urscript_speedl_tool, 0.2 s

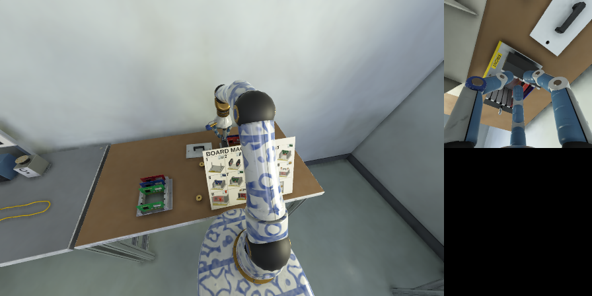R 5 583 597, 0 100 0, -18 0 98, 19, tips 0 -17 147, 15 10 147, -15 9 147. Base. Camera 1595, 0 75 66, 100 0 0

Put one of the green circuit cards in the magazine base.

speedl(in_tool([0.231, -0.155, 0.000, 0.00, 0.00, 0.00]), a=5)
rq_move(222)
set_thumb([0.000, 0.000, 0.000])
set_index([0.000, 0.000, 0.000])
set_middle([0.000, 0.000, 0.000])
set_base([0.000, 0.000, 0.00])
